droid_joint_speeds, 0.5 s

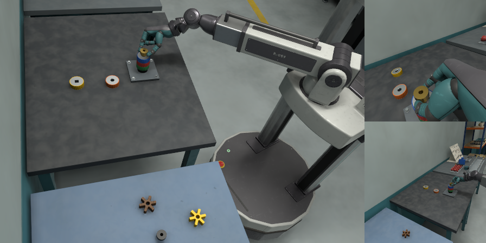R joints 56 86 83 47 -45 3, 559 -491 109, 67 34 -66, 45 -89 1, 9, tips 16 25 122, 15 66 123, 7 33 70, -8 28 64, -17 31 56. Torso joints 615. Base. Camera 1112 387 1015, -43 -44 -78, -83 54 15

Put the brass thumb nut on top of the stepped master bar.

[-0.07, 0.11, 0.019, -0.45, -0.12, -0.03, 0.88, -0.003, -0.042, 0.013, -0.006, 0.043, 0.010, 0.000, 0.000, 0.000, -0.002, 0.000, 0.002, 0.000, 0.000, 0.000, 0.000, 0.000, 0.000, 0.000]
